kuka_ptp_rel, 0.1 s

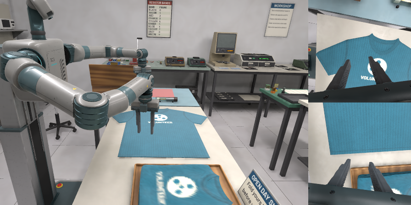R joints 76 36 -79 105 79 -93 -11, 596 -160 166, 3 3 -100, 98 -20 2, 55. L joints 80 69 -79 105 87 -90 -35, 557 452 213, 3 -2 -100, 95 32 2, 55. Torso joints 771. Base. Camera 610 -1045 651, 3 94 -35, 100 -2 3

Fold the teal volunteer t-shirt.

R: PTP_REL {A1 -0.55, A2 -0.19, A3 -0.43, A4 0.56, A5 -0.08, A6 0.17, A7 -1.71}
R: GRIP(50.0)
L: PTP_REL {A1 -0.60, A2 -0.09, A3 -0.22, A4 -0.87, A5 -0.26, A6 0.41, A7 -4.38}
L: GRIP(50.0)
